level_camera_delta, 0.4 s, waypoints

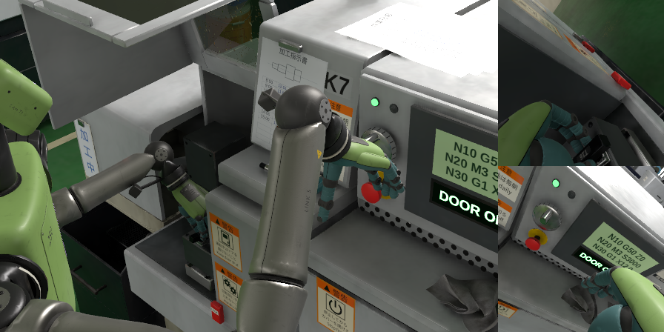R 119 660 917, 0 100 0, 82 0 58, 96, tips 15 -12 123, 21 106 124, 4 106 125, -13 107 122, -28 104 102. L -185 1123 1454, 15 98 14, -69 0 72, 13, tips 16 -32 125, 24 -59 125, 7 -60 125, -10 -43 56, -22 -42 51. Camera 1934, -3 54 84, 100 6 0

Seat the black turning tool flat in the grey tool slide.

R500500500 L499500500500500500506t500502500i500495501m500497499r500500500l501501501
